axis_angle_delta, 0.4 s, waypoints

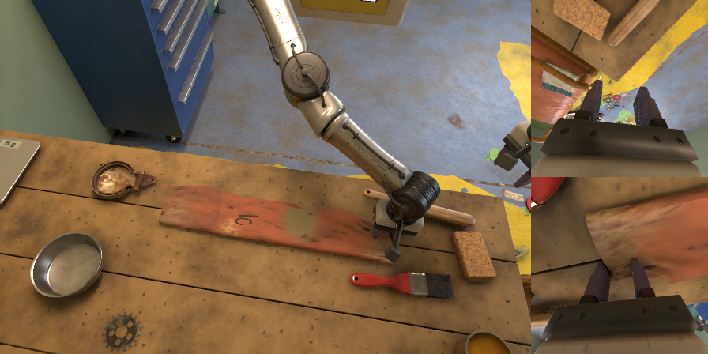R 528 184 14, 0 -6 -100, 0 -100 6, 36. L 430 398 193, 0 0 -100, -87 -50 0, 50. Camera 943 -26 802, -55 -11 -83, -19 98 -1

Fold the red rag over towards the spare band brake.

right position: 0.1 -0.4 -0.3; rotation: -0.94 -0.04 -0.33 0.5; gripper: 0.1
left position: 0.0 -0.1 0.0
